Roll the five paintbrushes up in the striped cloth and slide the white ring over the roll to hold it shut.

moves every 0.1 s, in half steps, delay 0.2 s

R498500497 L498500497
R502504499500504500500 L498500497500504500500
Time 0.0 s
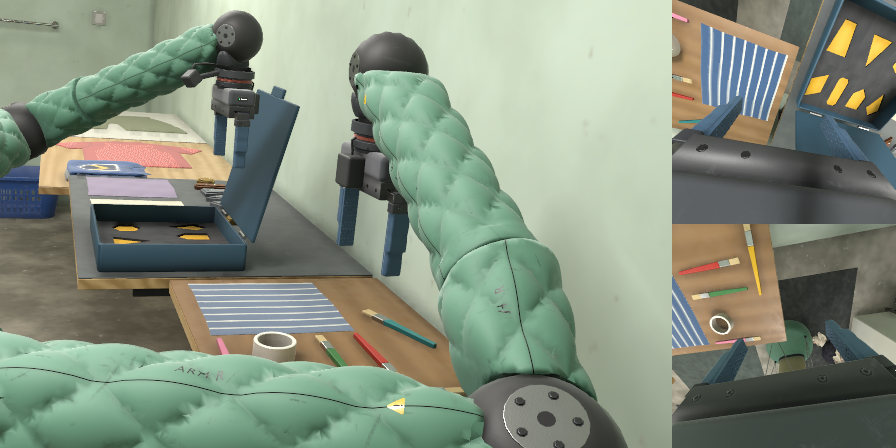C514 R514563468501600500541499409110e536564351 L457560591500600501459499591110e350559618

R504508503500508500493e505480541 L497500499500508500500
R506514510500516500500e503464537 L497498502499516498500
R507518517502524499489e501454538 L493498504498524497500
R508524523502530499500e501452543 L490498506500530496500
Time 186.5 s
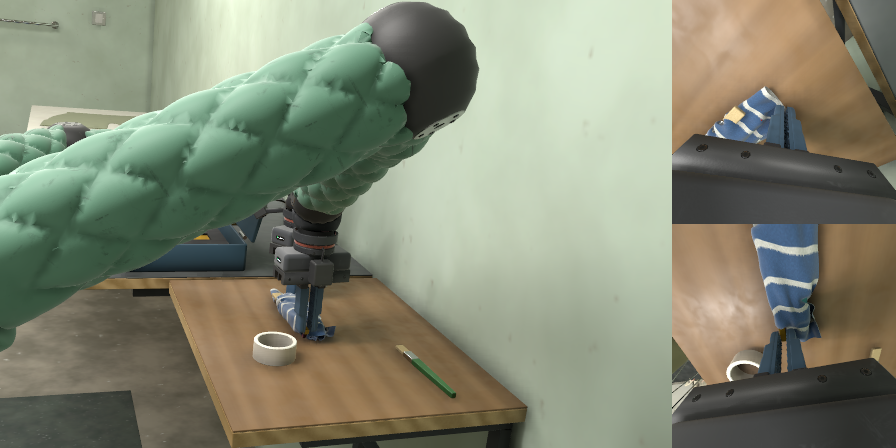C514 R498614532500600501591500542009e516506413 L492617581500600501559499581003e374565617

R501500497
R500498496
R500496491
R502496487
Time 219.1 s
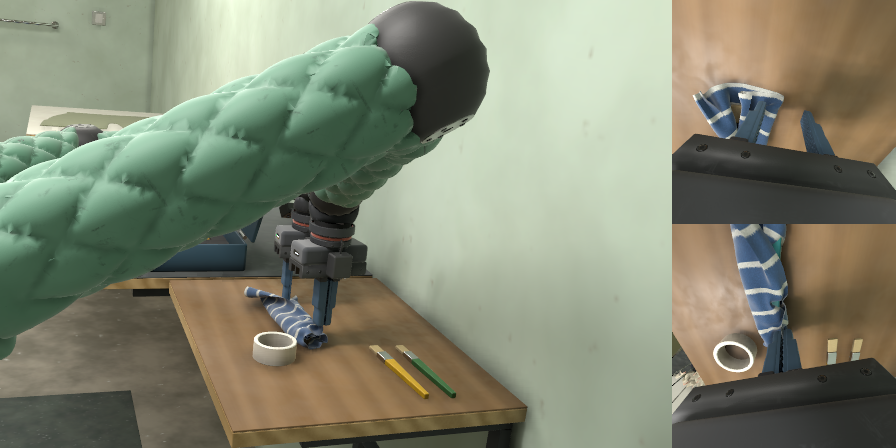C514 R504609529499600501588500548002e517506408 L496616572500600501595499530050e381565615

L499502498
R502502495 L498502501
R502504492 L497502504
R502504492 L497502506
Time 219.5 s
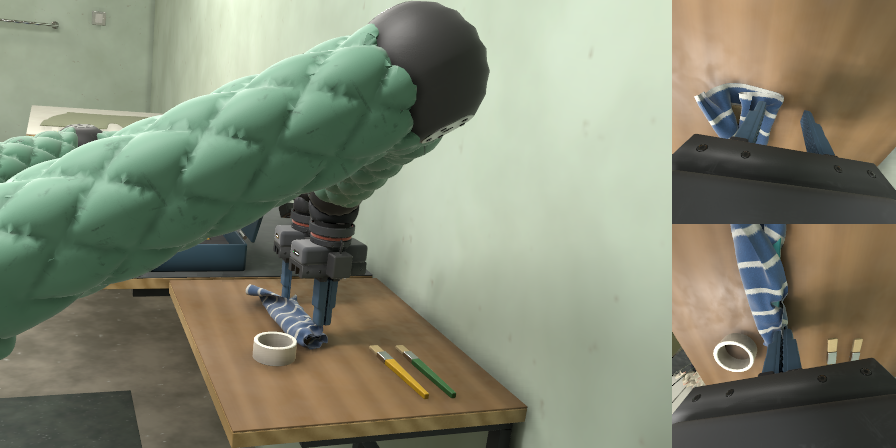C514 R504609529499600501588500548002e517506408 L495616573500600501595499530050e381565615

R502504492 L496502505
R502504492 L496502505
R502504492 L497502506
R502504492 L498500508
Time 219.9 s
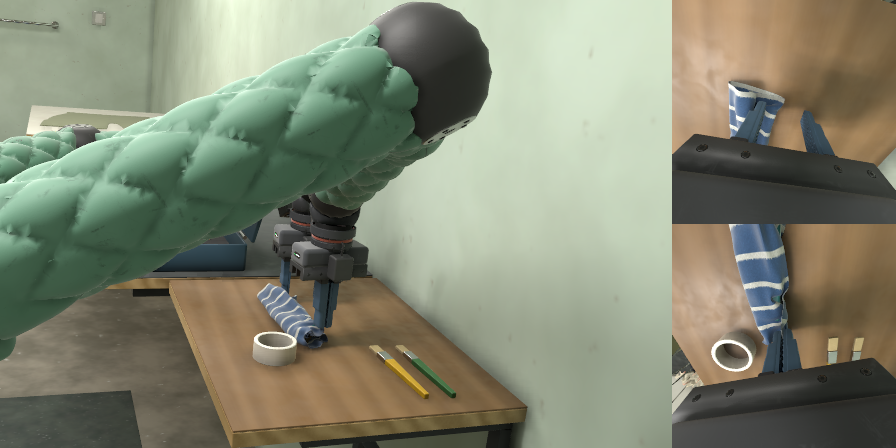C514 R504610528499600501588500548002e517506407 L495616574500600501595499530050e380566616

R502504492 L498500505
R502502492 L498500505
R502502492 L497500506
R502504492 L497500506
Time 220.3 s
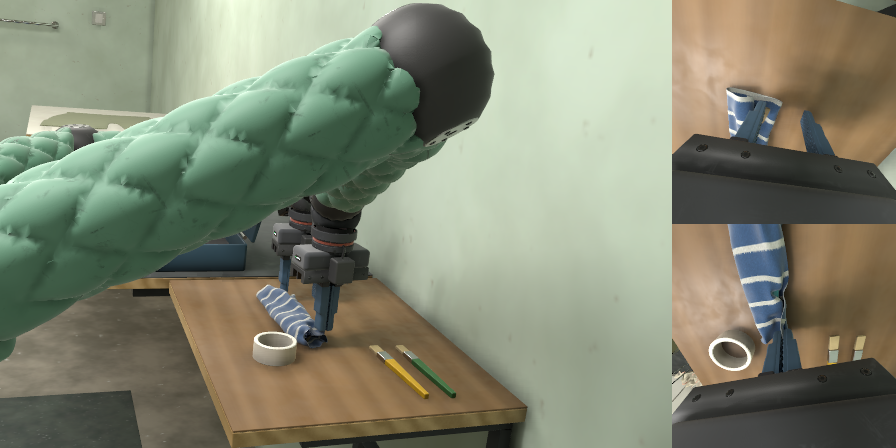C514 R505611527499600501588500548002e517507406 L494616576500600501595499530050e379566616

L497500504
R502502495 L499500503
R502502495
L499500498
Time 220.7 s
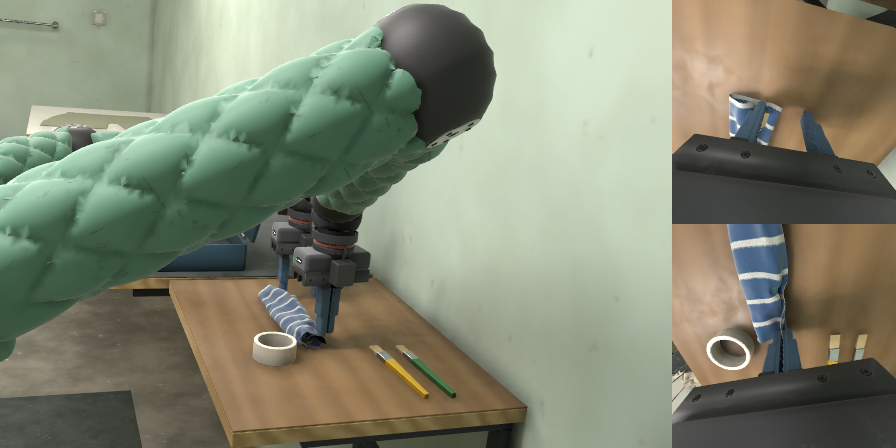C514 R505611526499600501588500548002e518507405 L494616578501600501595499530050e377566616

hold
hold
hold
hold
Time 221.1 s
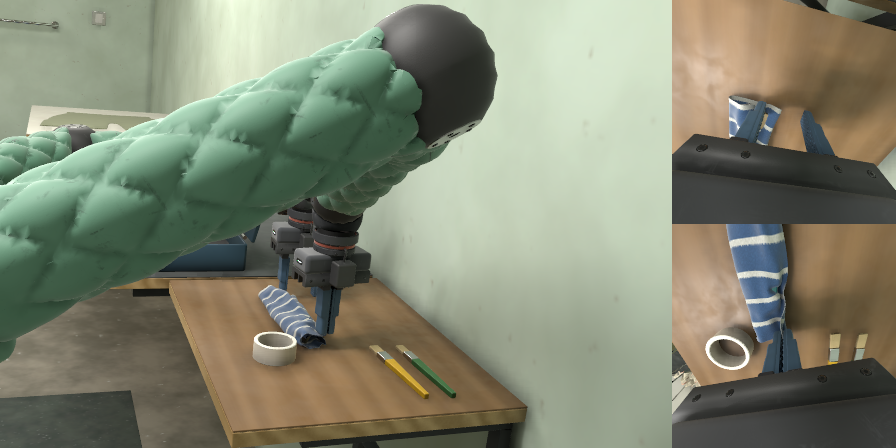C514 R505611526499600501588500548002e518507405 L494616578501600501595499530050e377566616

hold
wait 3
R500500496 L501502497
L500502500
L498500501
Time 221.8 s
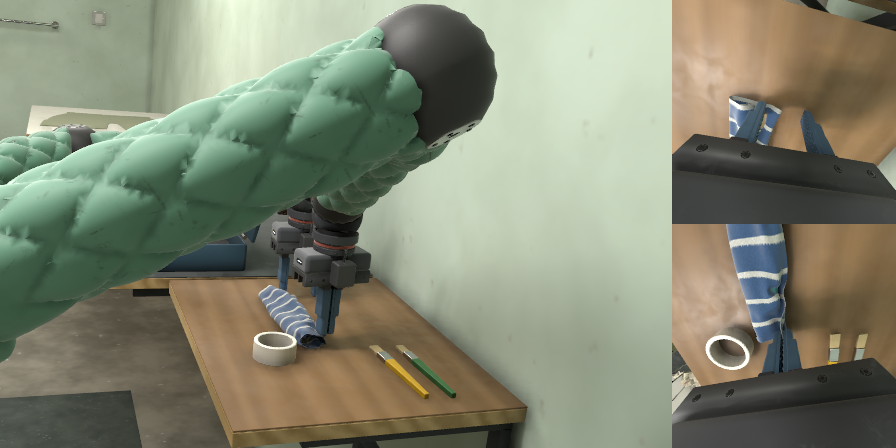C514 R505611526499600501588500548002e518507405 L494616578501600501595499530050e377566616

R502502495 L497500502
R502502492 L497500502
R501502490 L498500501
R502502492 L499500503
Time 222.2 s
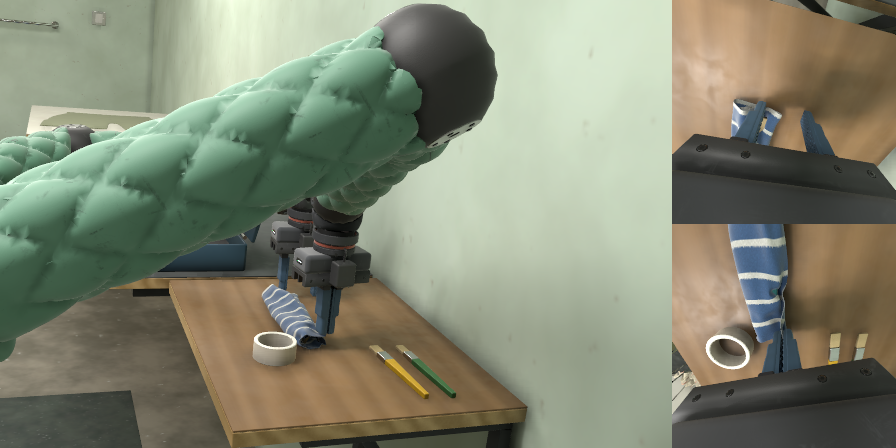C514 R505611525499600501588500548002e518507405 L493616579500600501595499530050e377566616

R502502492 L497500504
R502502492 L497498504
R501500493 L497500502
R501500493 L498500501
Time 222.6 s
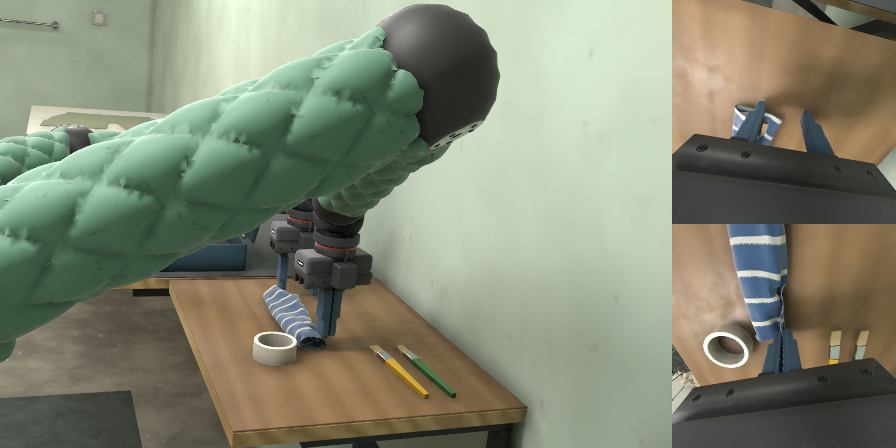C514 R506612524499600501588500548002e518507403 L493616581501600501595499530050e376566616

R502502492 L498500501
R504502491 L497500504
R502502492 L497500504
R501502493 L497500502
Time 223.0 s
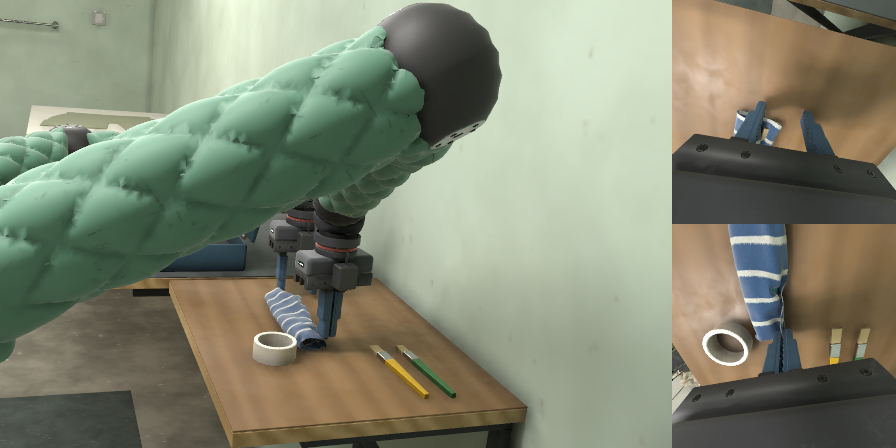C514 R506612523499600501588500548002e518507403 L493616582501600501595499530050e375566616

R501502493 L498500501
hold
L499500498
R500502496 Le483504503
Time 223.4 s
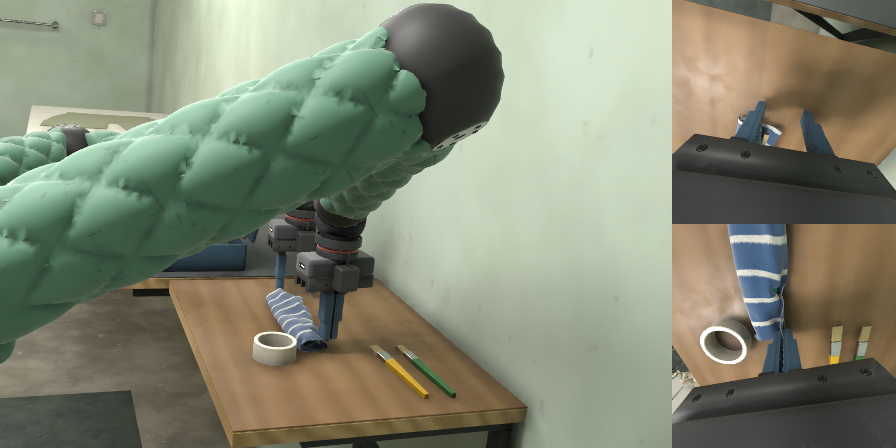C514 R507612522499600501588500548002e519507402 L492616583501600501595499530050e374566617

hold
hold
hold
hold
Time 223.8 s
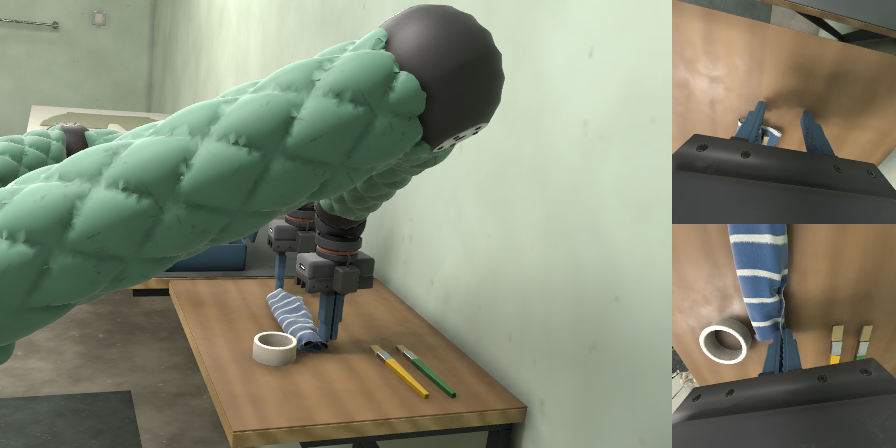C514 R507612522499600501588500548002e519507401 L492616583501600501595499530050e374565617

hold
L500494496500500500503
L499488494500500500496
L497480490
L496474484500500500496
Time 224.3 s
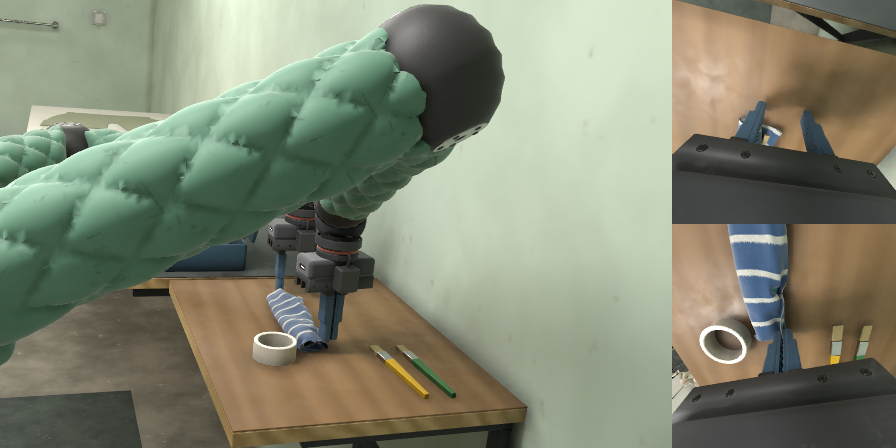C514 R507612522499600501588500548002e519507401 L492616583501600501595499530050e374565617

L496472477
R501500497 L498472467
L498476464500500500496
L499480466
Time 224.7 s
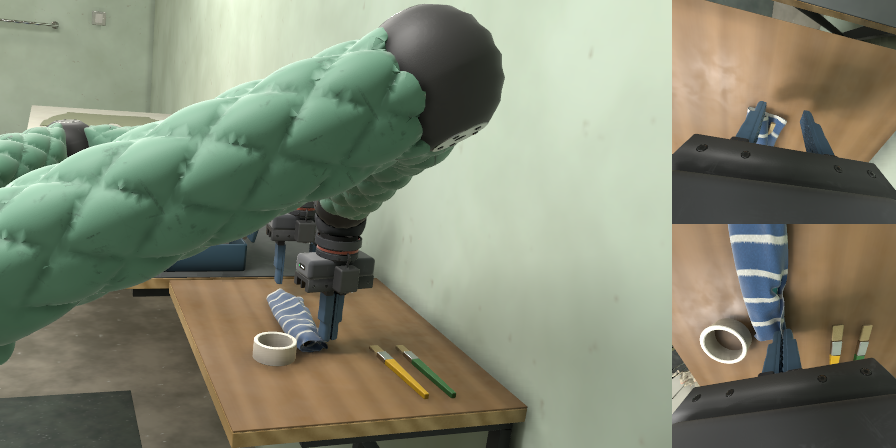C514 R507612522499600501588500548002e519507401 L491610580501600501595499530049e374564617

L500486475
L500494484
L499498489
hold
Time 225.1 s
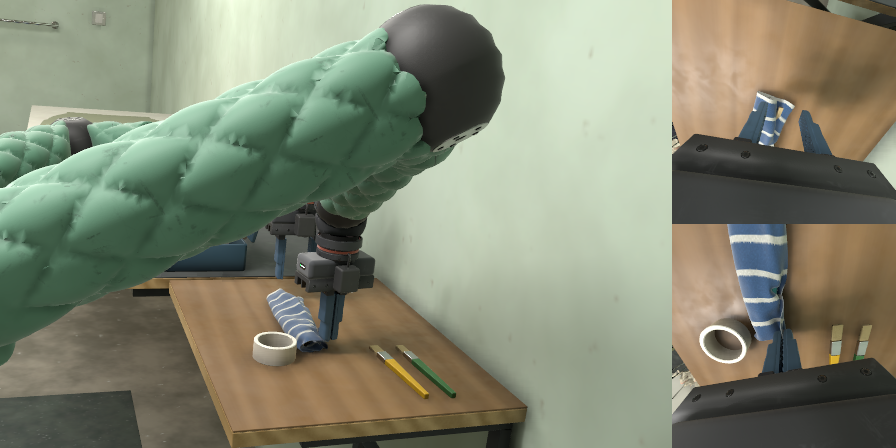C514 R507612522499600501588500548002e519507401 L491606574501600501595499530045e377563616

hold
hold
L505504497500504500496
L509510495500508500500
L514518492500512500500
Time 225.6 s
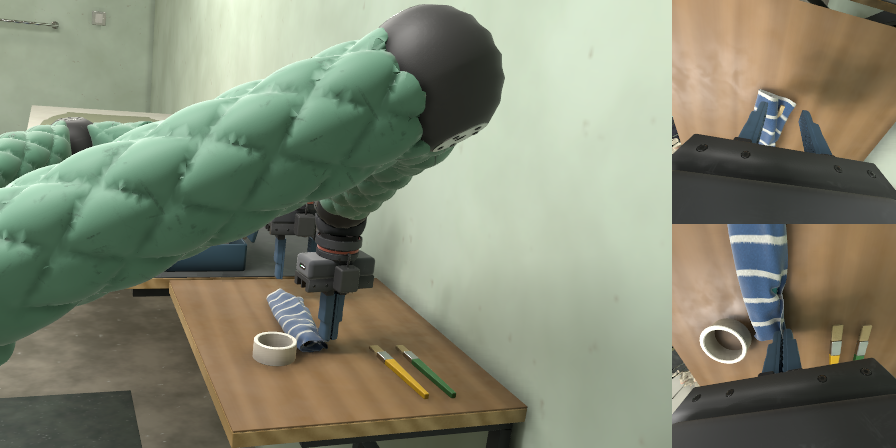C514 R507612522499600501588500548002e519507401 L491606574501600501595499530045e377562616

L514522492500514500496
L510522494500510500500e492512502
L505520497500504500496
L500516496
